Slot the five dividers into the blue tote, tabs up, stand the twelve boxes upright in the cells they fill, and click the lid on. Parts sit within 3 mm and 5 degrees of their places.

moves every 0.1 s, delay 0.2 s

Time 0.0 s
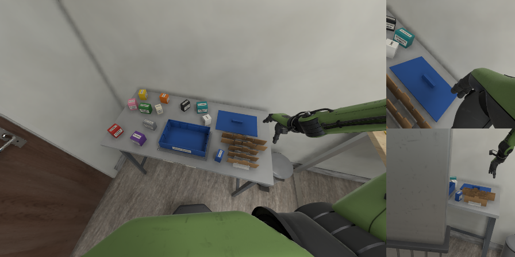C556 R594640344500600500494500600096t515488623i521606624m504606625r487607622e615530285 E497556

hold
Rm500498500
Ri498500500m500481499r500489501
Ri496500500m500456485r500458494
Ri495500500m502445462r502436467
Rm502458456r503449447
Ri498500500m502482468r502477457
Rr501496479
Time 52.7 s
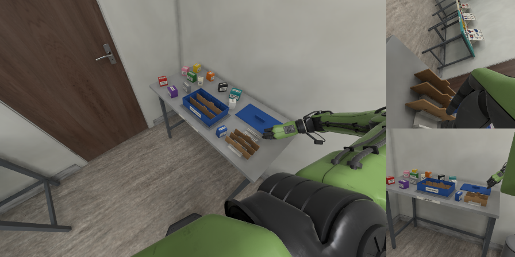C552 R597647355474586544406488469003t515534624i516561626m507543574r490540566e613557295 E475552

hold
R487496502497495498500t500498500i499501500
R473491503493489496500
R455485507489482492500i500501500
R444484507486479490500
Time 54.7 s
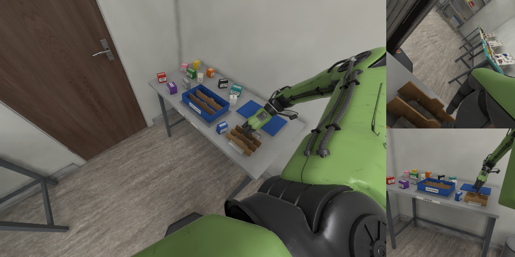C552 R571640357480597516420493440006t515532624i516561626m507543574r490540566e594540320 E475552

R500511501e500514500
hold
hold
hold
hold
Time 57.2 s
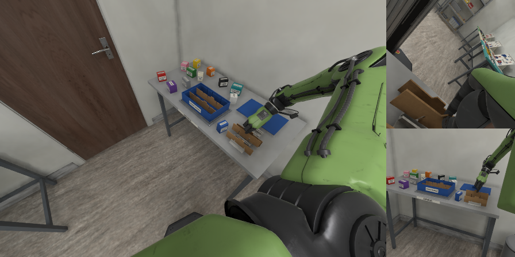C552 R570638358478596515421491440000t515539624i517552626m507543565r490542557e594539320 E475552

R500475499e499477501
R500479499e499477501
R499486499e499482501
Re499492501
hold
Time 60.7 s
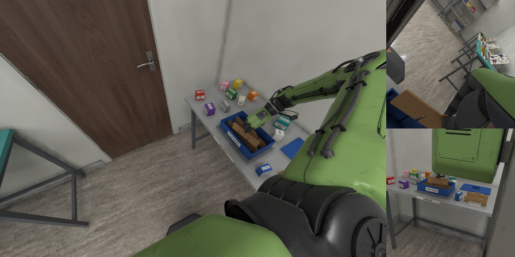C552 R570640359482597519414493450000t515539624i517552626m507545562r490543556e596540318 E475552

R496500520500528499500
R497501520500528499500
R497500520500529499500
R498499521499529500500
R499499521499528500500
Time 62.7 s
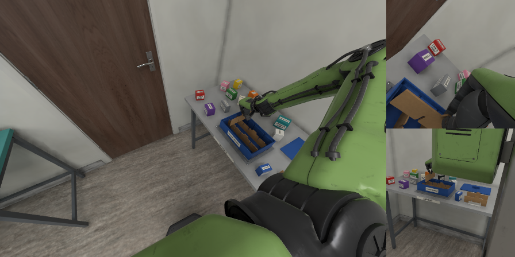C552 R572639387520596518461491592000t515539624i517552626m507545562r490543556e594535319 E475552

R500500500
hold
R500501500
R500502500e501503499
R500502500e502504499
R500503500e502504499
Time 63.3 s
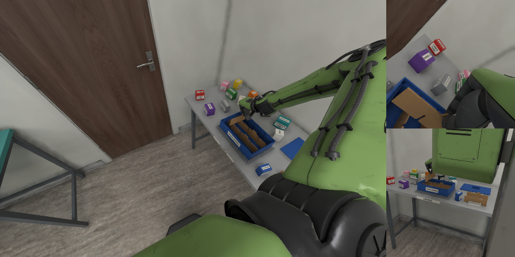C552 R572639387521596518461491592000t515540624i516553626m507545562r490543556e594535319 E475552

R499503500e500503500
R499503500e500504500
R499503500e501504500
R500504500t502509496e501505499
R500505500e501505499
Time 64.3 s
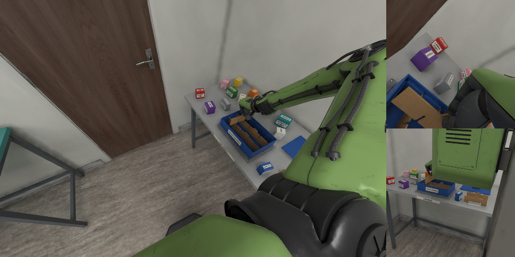C552 R572639387520596518461491592000t515539624i516552626m507545562r490543556e594535319 E475552

R499505500e500506500
R499505500e500506500
R499505500e500506500
R500505500e501506500
R500505500e501505499
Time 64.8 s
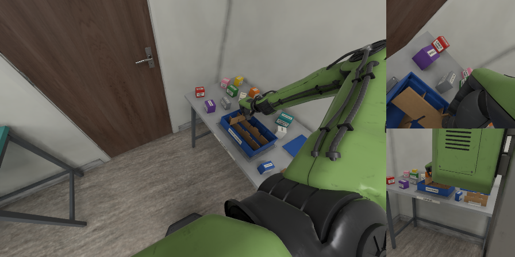C552 R572639387520596518461491592000t515539624i516552626m507545562r490543556e594535319 E475552

R500505499e501505499
R500500500e500500500
hold
hold
hold
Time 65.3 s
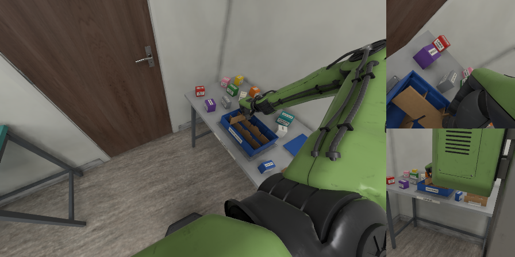C552 R572639387520596518461491592000t515539624i516552626m507545562r490543556e594535319 E475552

hold
hold
R500497500e500497500
R500491500e500491500
R500485500e500486500
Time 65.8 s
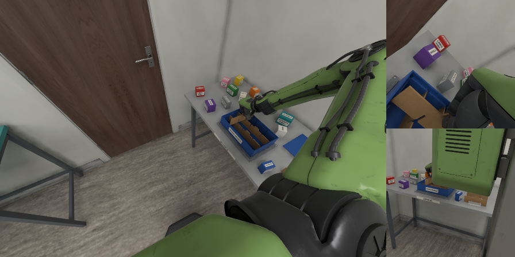C552 R572639387520596518461491592000t515539624i516552626m507545562r490543556e594535319 E475552

R499486499e501487500
hold
Rt501509497i502489496
hold
hold
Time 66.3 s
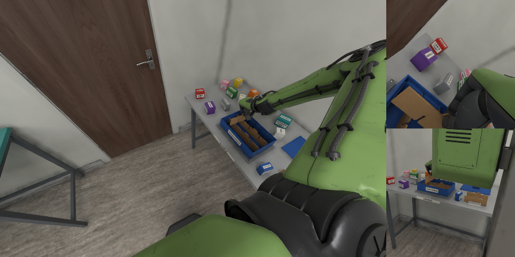C552 R572639387520596518461491592000t515539624i516552626m507545562r490543556e594535319 E475552

hold
R501495500502499501500
R502491499504497502500
R502489498505496503500
R500490498505496504500
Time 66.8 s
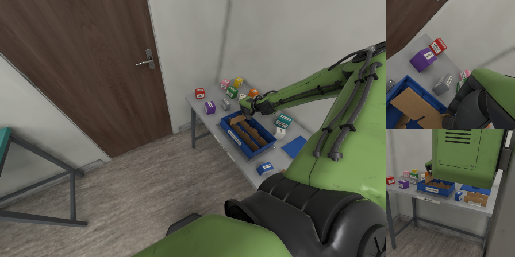C552 R572637387519596521460488591000t515539624i517552626m507545562r490543556e598536316 E475552

hold
hold
hold
hold
hold
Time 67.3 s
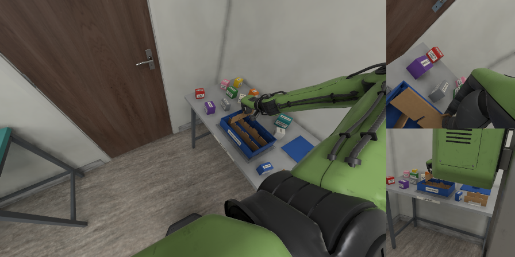C552 R572635387515596526457483589000t515539624i517552626m507545562r490543556e603540310 E475552

hold
hold
R499501500
hold
R500502500
R500502500
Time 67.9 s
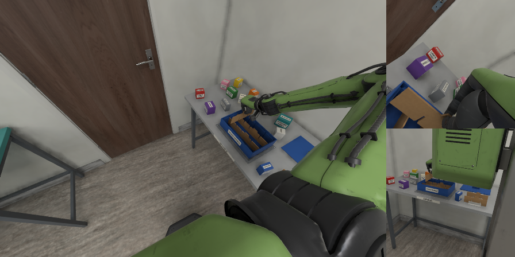C552 R572635387515596526457483589000t515539624i517552626m507545562r490543556e603540310 E475552

R500503500e501504499
R499504500e500505500
R499505500e500505500
R500504500e500504500
R500504500e501505499
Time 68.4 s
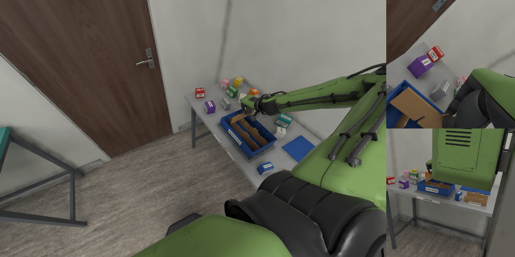C552 R572635387515596526457483589000t515539624i517552626m507545562r490543556e603540310 E475552

R500504500e501505499
R500505500e500505500
R500505500e500505500
R499505500e500506500
R499505500e500506500
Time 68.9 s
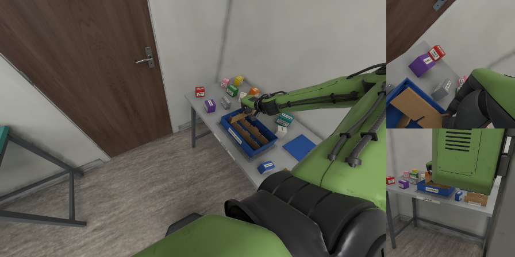C552 R572635387515596526457483589000t515539624i517552626m507545562r490543556e603540310 E475552

R500505500e500506500
R500505500e500506500
R500505499e500506500
R499506499e500506500
R500505500e500506500
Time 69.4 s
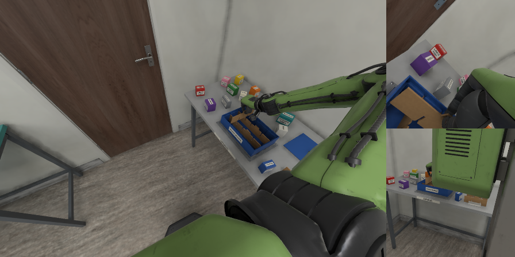C552 R572635387515595526457483589000t515539624i517552626m507545562r490543556e603540310 E475552

R500505500e500506500
R500504500e500505500
R499505500e500505500
R499504500e500505500
R500504500e500504500
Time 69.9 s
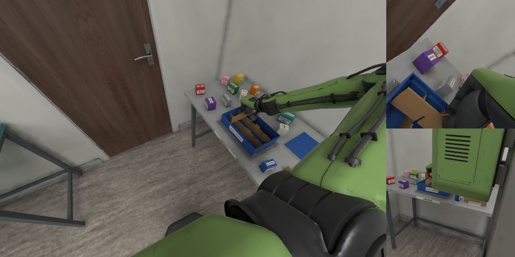C552 R572635387515596526457483589000t515539624i517552626m507545562r490543556e603540310 E475552

R500503500e500504500
R500503500e500504500
R500502500e500503500
R500502500e500503500
Re500502500
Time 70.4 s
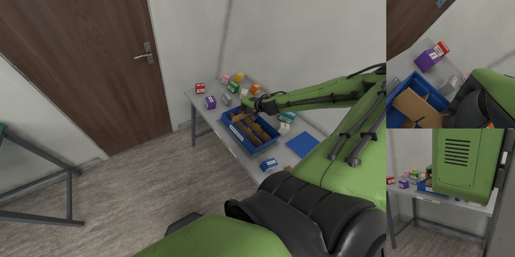C552 R572635387515596526457483589000t515539624i517552626m507545562r490543556e603540310 E475552

R499501499
hold
R500501500
hold
R500500500
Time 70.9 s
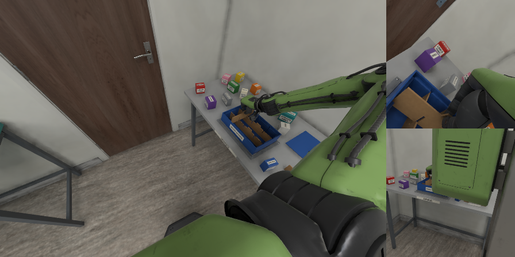C552 R572635387515596526457483589000t515539624i517552626m507545562r490543556e603540310 E475552

hold
hold
R500500500
R500506500e500506500
R500514500e500515500
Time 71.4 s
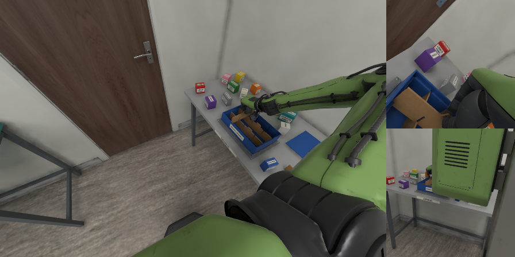C552 R572635387515595526457483589000t515539624i517552626m507545562r490543556e603540310 E475552

R499521500e500521500
R499523501e500522500
R499520500e500520500
R500512500e500513500
hold
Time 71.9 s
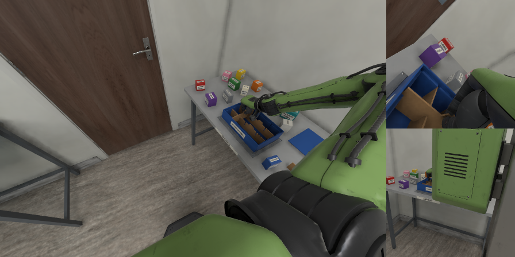C552 R572635387515596526457483589000t515539624i517552626m507545562r490543556e603541310 E475552

hold
hold
hold
Rt501506498i501493497
Rt500502499i500498499
Rt500499500i500501500
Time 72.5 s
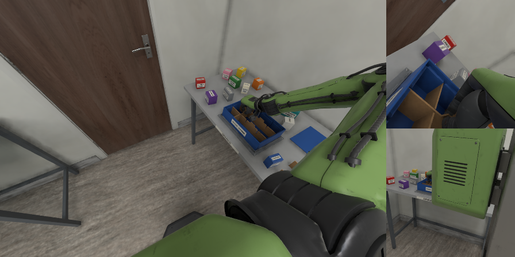C552 R572635387515596526457483589000t515539624i517552626m507545562r490543556e603540310 E475552

Rt500498500i500502500
Rt500497500i500503500
Rt500496500i499505500m500500501
Rt500495500i499507500m500500502r500498505
Rt500498500m500498507r500499505
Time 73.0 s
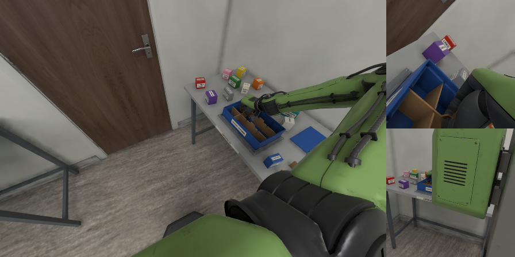C552 R572635387515596526457483589000t515536624i517554625m507545562r490543556e603540310 E475552

Rm500498508r500500506
Rm500499504r500499506
Rm500500502
Rm499500502r500499503
hold
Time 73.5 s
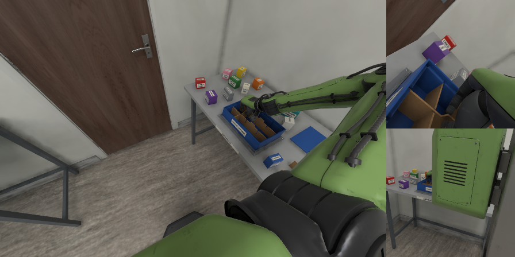C552 R572635387515596526457483589005t515533624i516561625m507544570r490541564e603540310 E475552

Rm500500502
Rm500500502
R500499500m500500502
R500494500m500500502e500494500
R500485500e500486500
R499478499e501479499
R499476499e501477499
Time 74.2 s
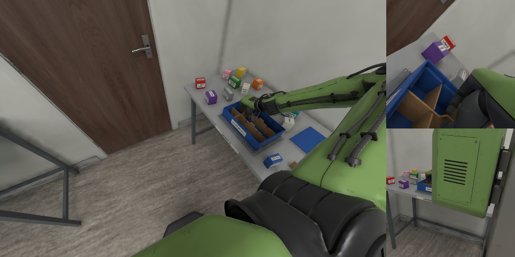C552 R572635387515596526457483589004t515533624i516561625m506543574r490540566e603540310 E475552

R500480499e500480500
R500488500e500488500
hold
hold
hold
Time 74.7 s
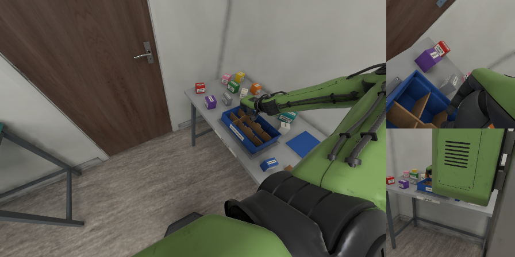C552 R572635387515595526457483589004t515533624i516561625m506543574r490540566e603540310 E475552

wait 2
B502500500
B506500499
B513500497
B520500495
B527500494
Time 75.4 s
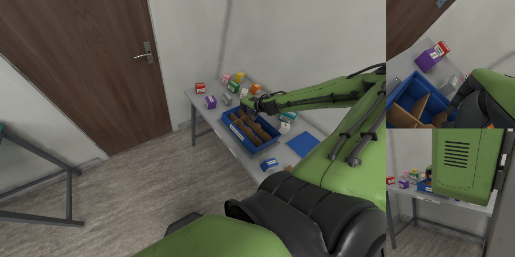C552 R572635387515595526457483589004t515533624i516561625m506543574r490540566e603540311 E475552

B534500493
B540500492
B546500491
B551499489
B556499488
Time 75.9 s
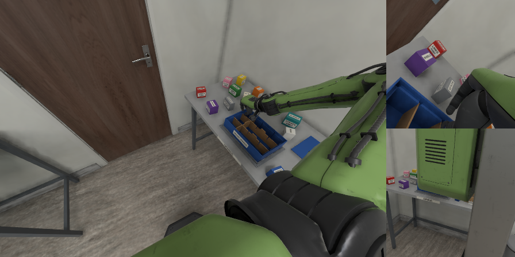C552 R572635387515595526457483589004t515533624i516561625m506543574r490540566e603540311 E475552

B561499488
B565499489
B569499487
B572499486
R500500500 B574499485
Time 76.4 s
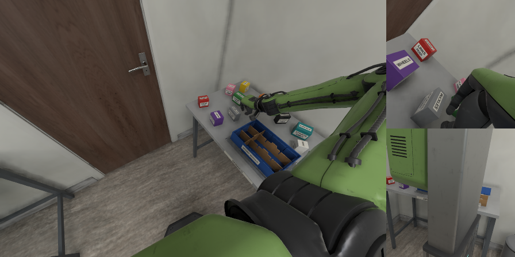C552 R572635387515595526457483589004t515533624i516561625m506543574r490540566e602540313 E475552

B576499485
B577499485
B578499484
B578499484
B578499485
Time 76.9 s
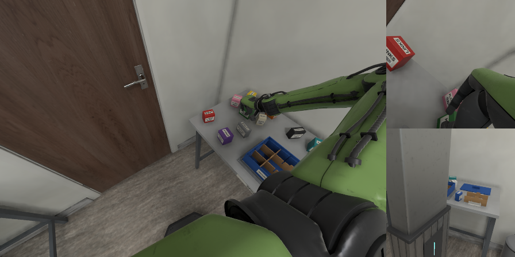C552 R572635387515595526457483589004t515533624i516561625m506543574r490540566e603540310 E475552

B576499485
B573499485
B571499485
B568499486
B565499487
